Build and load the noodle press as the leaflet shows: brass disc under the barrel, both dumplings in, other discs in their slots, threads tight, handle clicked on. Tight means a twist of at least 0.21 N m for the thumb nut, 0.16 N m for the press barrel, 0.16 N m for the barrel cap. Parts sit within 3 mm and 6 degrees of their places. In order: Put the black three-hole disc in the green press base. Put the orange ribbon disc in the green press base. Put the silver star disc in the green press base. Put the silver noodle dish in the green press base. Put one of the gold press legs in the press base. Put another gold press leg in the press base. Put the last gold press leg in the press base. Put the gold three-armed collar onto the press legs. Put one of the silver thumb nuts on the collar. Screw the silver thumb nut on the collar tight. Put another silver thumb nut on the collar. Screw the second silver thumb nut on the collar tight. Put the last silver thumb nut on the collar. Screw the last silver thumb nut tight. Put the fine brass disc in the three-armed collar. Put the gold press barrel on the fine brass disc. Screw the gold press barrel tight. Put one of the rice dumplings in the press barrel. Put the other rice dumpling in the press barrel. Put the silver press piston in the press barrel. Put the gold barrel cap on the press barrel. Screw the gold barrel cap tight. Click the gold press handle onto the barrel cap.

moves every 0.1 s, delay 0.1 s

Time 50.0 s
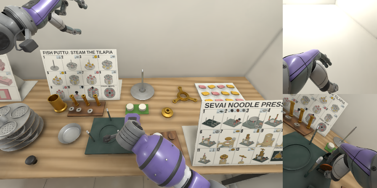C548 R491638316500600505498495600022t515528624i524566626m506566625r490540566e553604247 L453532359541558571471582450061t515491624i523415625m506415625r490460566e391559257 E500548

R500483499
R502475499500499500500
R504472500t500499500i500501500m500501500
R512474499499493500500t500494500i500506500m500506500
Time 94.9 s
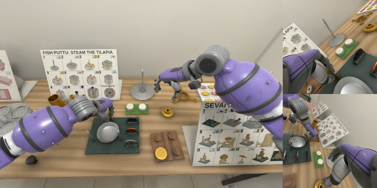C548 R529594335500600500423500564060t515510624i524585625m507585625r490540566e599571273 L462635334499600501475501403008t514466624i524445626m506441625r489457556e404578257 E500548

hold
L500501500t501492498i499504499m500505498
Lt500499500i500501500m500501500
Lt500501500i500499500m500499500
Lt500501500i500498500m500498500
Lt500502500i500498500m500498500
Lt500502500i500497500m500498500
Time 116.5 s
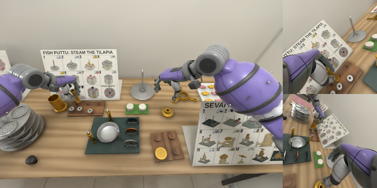C548 R529594335500600500423500564060t515510624i524585625m507585625r490540566e599571273 L426610346499600500464500407009t516467624i524444625m506444625r490457556e389555255 E500548

L542476469499524499500
L544481467499524499500
L546485466500524499500
L546491466500523499500
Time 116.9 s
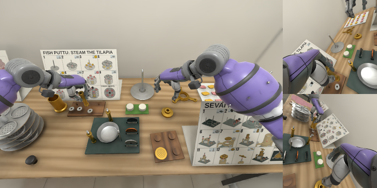C548 R529594335500600500423500564060t515510624i524585625m507585625r490540566e599571273 L442602335500600500439500421009t516467624i524444625m506444625r490457556e387553253 E500548

L546496466499523500500
L546502467499523500500
L546505467499523499500
L543507469499521499500e510511512
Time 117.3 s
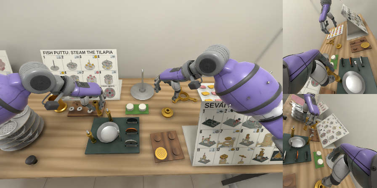C548 R529594335500600500423500564060t515510624i524585625m507585625r490540566e599571273 L463602319500600500414500449009t516467624i524444625m506444625r490457556e389556256 E500548

L541508470500519500500
L533506475500516500500
L524504482500512499500t499490497m500505498
L514502489500507499500
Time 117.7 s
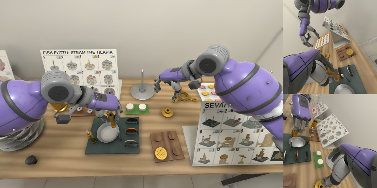C548 R529594335500600500423500564060t515510624i524585625m507585625r490540566e598571273 L476604309500600500405500468009t516467624i524444625m506444625r490457556e393560260 E500548

L507502494499503500500
L502500498499501500500
hold
hold
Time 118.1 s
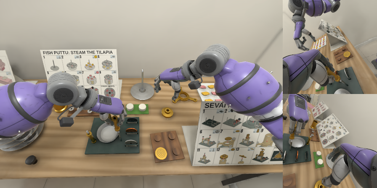C548 R529594335500600500423500564060t515510624i524585625m507585625r490540566e599571273 L479605307500600500404500473009t515467624i524444625m506443625r490457556e394561261 E500548

hold
L500500500
L500502500
L500505500
L500506500
L500506500
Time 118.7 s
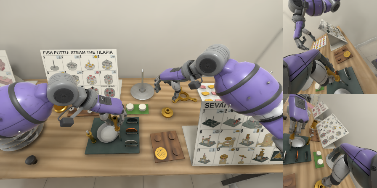C548 R529594335500600500423500564060t515510624i524585625m507585625r490540566e599571273 L479606307500600500404500473009t515467624i524444625m506443625r490457556e395562261 E500548

L500506499
L500506499
L500506500
L500506500
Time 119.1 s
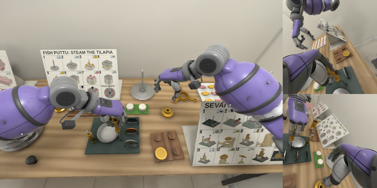C548 R529594335500600500423500564060t515510624i524585625m507585625r490540566e599571273 L479608307500600500404500473009t515467624i524444625m506443625r490457556e395563260 E500548

L500504500
hold
hold
L500509500
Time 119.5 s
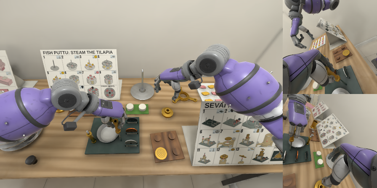C548 R529594335500600500423500564060t515510624i524585625m507585625r490540566e599571273 L479610307500600500404500473009t515467624i524444625m506443625r490457556e395563260 E500548

L500519500
L500528499
L500531500501500500500
L500533500
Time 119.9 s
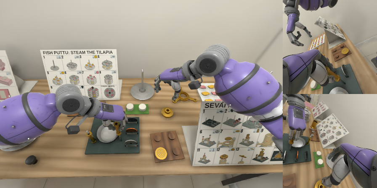C548 R529594335500600500423500564060t515510624i524585625m507585625r490540566e599571273 L479617307500600499404500473009t515467624i524444625m506443625r490457556e396566259 E500548

L500532500
L499528500
L500523500
L500518499
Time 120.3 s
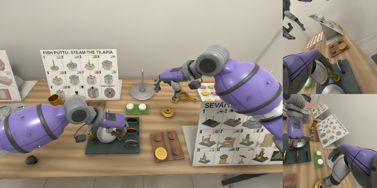C548 R529594335500600500423500564060t515510624i524585625m507585625r490540566e599571273 L479631307500600500404500473009t515467624i524444625m506443625r490457556e399572257 E500548

L500512500t501490498
L500506500
hold
hold
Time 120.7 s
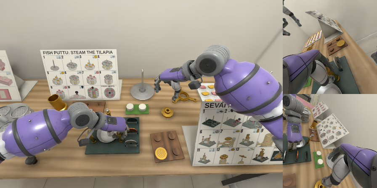C548 R529594335500600500423500564060t515510624i524585625m507585625r490540566e599571273 L479635307500600500404500473009t515467624i524444625m506444625r490457556e399573257 E500548

R506492500502500503500 Lt501492497i499505498m500504498
R512482499505500506500 Lt500497499i500502499m500501499
R519472499509500510500 Lt500501500i500499500m500499500
R523466498511500513500 L500499500
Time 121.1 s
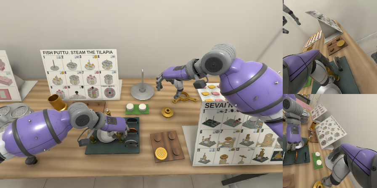C548 R531591335496600504423495564060t515510624i524585625m507585625r490540566e602570270 L479635307500600500404500473009t515468624i525444625m506443625r490457556e399573256 E500548

R528460498512500515500 L500492500t500501500i499499500m500499500
R529457498513500516500 L500483500t500502500i500498500m500498500
R527461498512500515500 L500471500t500505500i500494500m500494500r500500501
R524466498510500513500 L499462501t500510500i500486500m500488500r500501505
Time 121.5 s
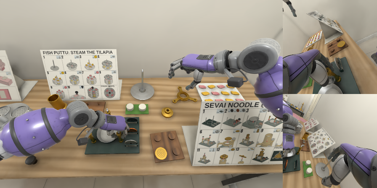C548 R541575335476595520427469561060t515510624i524585625m507585625r490540566e613566259 L479632307500600501404500473013t515470624i524442626m506441625r490457556e398572257 E500548

R518475499507500509500 L500461501m500489500
R513483500505500507500 L500466501t501500500i499498500m500498500r500501505
R507491500503500504500 L500477500t500498500i499501500m500501500r500501505
L500486500t500497500m500501500r500501504
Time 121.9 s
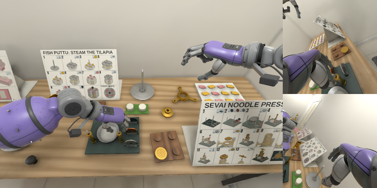C548 R549563335462587532434450556060t515510624i524585625m507585625r490540566e618563250 L479616307500600501404500473031t515477624i524431626m506431625r490458562e396566259 E500548

Lr500501503
L500498500
hold
hold
B501499498
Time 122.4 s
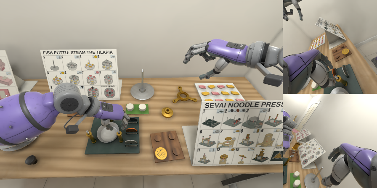C548 R549562335461587532434450556060t515510624i524585625m507585625r490540566e618563249 L479613307500600500404500473029t515475624i523431626m506431625r490460566e395565259 E500548

B505494491
B511487480
B516480470
B521474461
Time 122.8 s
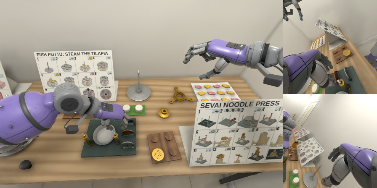C548 R549562335462587532434450556060t515510624i524585625m507585625r490540566e618563250 L479613307500600501404501473029t515475624i523431626m506431625r490460566e395565258 E500548

B525470454
B527466449
B529464445
B530462442
